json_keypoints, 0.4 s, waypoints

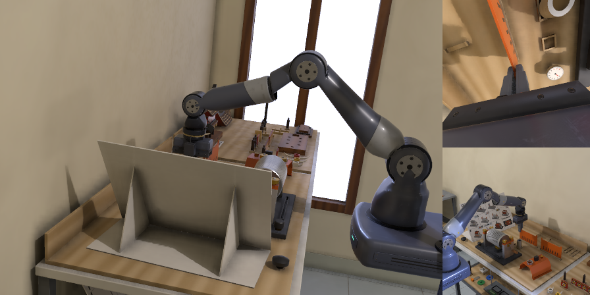R 665 -35 96, 0 0 -100, -100 4 0, 4. Base. Camera 350 1411 634, 15 -95 -28, -98 -18 9
{"arm": {"points": [665.3, -35.6, 216.1, 677.2, -35.6, 96.1, 653.4, -34.7, 96.2]}, "base": [0.0, 0.0, 0.000]}

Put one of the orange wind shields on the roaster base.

{"arm": {"points": [655.0, -31.0, 266.5, 664.9, -31.4, 146.5, 644.9, -30.6, 146.5]}, "base": [0.0, -0.1, 0.000]}
